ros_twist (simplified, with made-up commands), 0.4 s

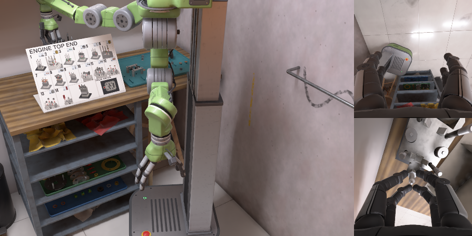R 596 -515 989, -1 0 -100, -83 56 0, 14, tips 19 -17 147, 18 13 148, -18 7 147, -18 -9 147. L 96 468 924, 0 0 -100, 93 37 0, 126, tips 18 74 147, 18 -74 147, -18 -74 147, -18 74 147. Base. Camera 159 1439 1782, -10 -84 -54, -99 10 2

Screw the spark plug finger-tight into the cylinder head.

right_twist: {linear: {x: 0.000, y: 0.000, z: 0.000}, angular: {x: 0.00, y: 0.00, z: 0.00}}
right_gripper: {position: 0.000}
right_thumb: {thumb_x: 0.002, thumb_y: 0.077, thumb_z: -0.043}
right_index: {index_x: 0.000, index_y: -0.107, index_z: -0.074}
right_middle: {middle_x: 0.000, middle_y: -0.094, middle_z: -0.074}
right_ring: {ring_x: 0.000, ring_y: 0.094, ring_z: -0.071}
left_twist: {linear: {x: 0.000, y: 0.000, z: 0.000}, angular: {x: 0.00, y: 0.00, z: 0.00}}
left_gripper: {position: 0.126}
left_thumb: {thumb_x: 0.000, thumb_y: 0.000, thumb_z: 0.000}
left_index: {index_x: 0.000, index_y: 0.000, index_z: 0.000}
left_middle: {middle_x: 0.000, middle_y: 0.000, middle_z: 0.000}
left_ring: {ring_x: 0.000, ring_y: 0.000, ring_z: 0.000}
cmd_vel: {linear: {x: 0.000, y: 0.000}, angular: {z: 0.000}}
